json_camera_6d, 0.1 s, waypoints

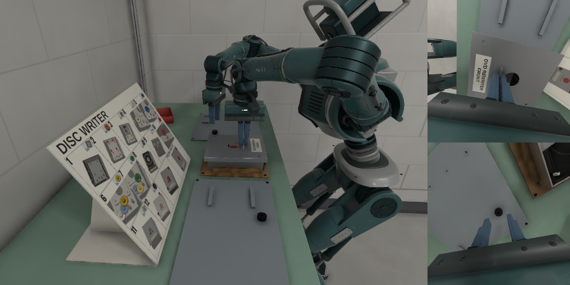R 4 -93 1042, 0 89 45, -41 41 -81, 36. L 89 -4 792, 2 90 44, -100 -1 7, 3. Base. Camera 448, -1 -89 -45
{"right": {"position": [0.004, -0.093, 1.042], "rotation": [0.911, 0.182, -0.370, -0.413, 0.410, -0.813], "gripper": 0.036}, "left": {"position": [0.089, -0.004, 0.792], "rotation": [-0.069, 0.444, -0.894, -0.997, -0.012, 0.071], "gripper": 0.003}, "base": [0.000, 0.000, 0.000]}

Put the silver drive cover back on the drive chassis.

{"right": {"position": [0.004, -0.093, 1.042], "rotation": [0.910, 0.183, -0.371, -0.414, 0.409, -0.813], "gripper": 0.036}, "left": {"position": [0.095, -0.023, 0.831], "rotation": [-0.072, 0.447, -0.892, -0.997, -0.017, 0.071], "gripper": 0.000}, "base": [0.001, 0.000, 0.000]}
